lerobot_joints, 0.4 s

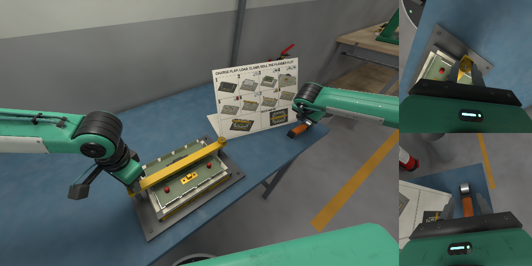R joints 102 71 -115 100 -127 83 104, 591 -593 929, 22 -57 -79, -93 -37 0, 52. L joints 108 41 -106 136 97 -78 -129, 379 137 968, -1 0 -100, 65 76 0, 29. Torso joints 604. Base. Head -10 45. Camera 135 -15 1397, 69 -12 -71, -17 -98 0
{"right_j1.pos": 101.8, "right_j2.pos": 71.3, "right_j3.pos": -114.9, "right_j4.pos": 100.2, "right_j5.pos": -126.9, "right_j6.pos": 82.7, "right_j7.pos": 103.9, "right_grip.pos": 47, "left_j1.pos": 108.0, "left_j2.pos": 41.4, "left_j3.pos": -106.4, "left_j4.pos": 136.1, "left_j5.pos": 96.6, "left_j6.pos": -77.5, "left_j7.pos": -128.9, "left_grip.pos": 26, "t1.pos": 604.2, "forward.pos": 0.0, "left.pos": 0.0, "turn_left.pos": 0.0, "pan.pos": -10.1, "tilt.pos": 45.0}

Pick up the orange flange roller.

{"right_j1.pos": 99.7, "right_j2.pos": 70.6, "right_j3.pos": -115.2, "right_j4.pos": 99.9, "right_j5.pos": -127.8, "right_j6.pos": 81.4, "right_j7.pos": 105.6, "right_grip.pos": 47, "left_j1.pos": 108.0, "left_j2.pos": 41.3, "left_j3.pos": -106.3, "left_j4.pos": 136.0, "left_j5.pos": 96.6, "left_j6.pos": -77.5, "left_j7.pos": -129.0, "left_grip.pos": 0, "t1.pos": 604.2, "forward.pos": -0.1, "left.pos": -0.2, "turn_left.pos": 0.0, "pan.pos": -10.0, "tilt.pos": 45.0}
